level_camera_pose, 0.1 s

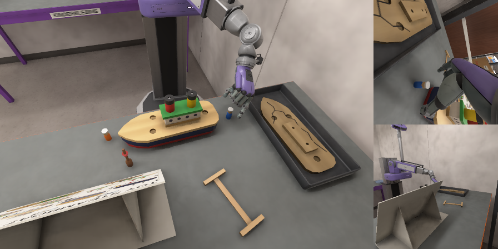R 173 503 489, -45 88 -13, 29 1 -96, 63, tips 15 -8 122, 16 103 119, 6 36 87, -8 32 78, -18 32 70. Base. Camera 574, 1 79 62, 100 -1 0
R543626372455588487529501404063t500500500i500500500m500500500r500500500l500500500 B500500500

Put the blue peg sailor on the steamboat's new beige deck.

R543626372455588487529501404051t500510500i500491503
